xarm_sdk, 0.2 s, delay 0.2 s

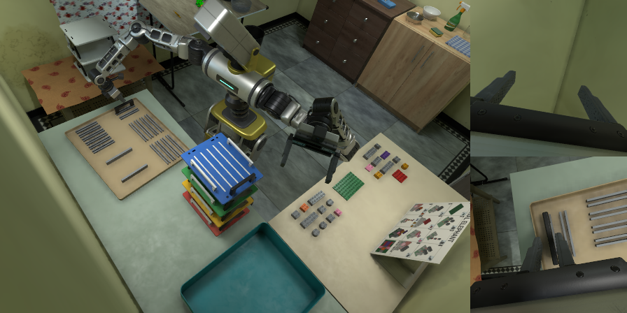R 290 -543 96, -42 4 -91, 9 100 0, 24. L 393 490 652, 93 34 -17, -34 94 0, 110. Base. Camera 875 558 1268, -51 -30 -81, -64 76 12
right.set_servo_cartesian([289.9, -543.5, 95.7, -179.9, -24.9, 174.8])
right.set_gripper_position(185)
left.set_servo_cartesian([392.8, 489.9, 652.5, -179.2, 80.0, -159.2])
left.set_gripper_position(850)
base.move(0.0, 0.0, 0.0)

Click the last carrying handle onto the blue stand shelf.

right.set_servo_cartesian([287.1, -542.3, 77.2, -179.8, -24.9, 174.8])
left.set_servo_cartesian([392.9, 489.8, 652.4, -179.1, 80.0, -159.1])
